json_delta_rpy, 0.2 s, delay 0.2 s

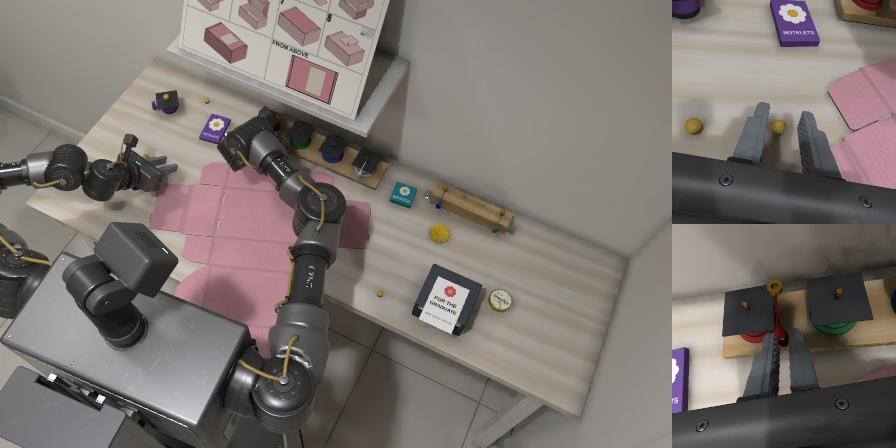R 710 79 852, 77 1 -64, 2 -100 0, 11. L 546 294 817, 77 -22 -60, -27 -96 0, 28. Camera -146 -412 2138, 46 16 -87, 38 -93 3

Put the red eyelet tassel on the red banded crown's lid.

{"right": {"position": {"x": 3.5, "y": 11.8, "z": -6.9}, "grip": 0.00}}
